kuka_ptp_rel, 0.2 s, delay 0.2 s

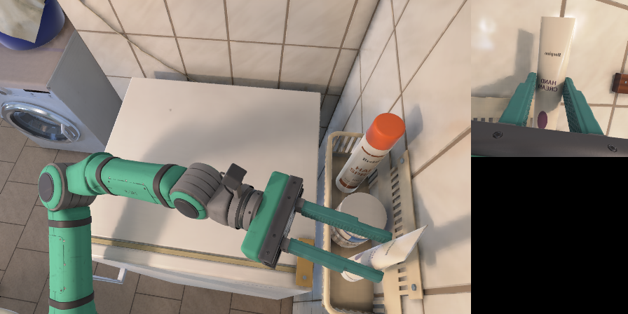R joints -17 110 57 105 -138 -14 -164, 351 -521 1633, -26 -95 18, -96 27 0, 41. Camera 268 -372 2056, 42 11 -90, 15 -99 -6

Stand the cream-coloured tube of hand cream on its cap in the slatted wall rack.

PTP_REL {A1 -0.49, A2 -1.82, A3 2.40, A4 3.14, A5 1.36, A6 2.69, A7 0.78}
GRIP(30.8)
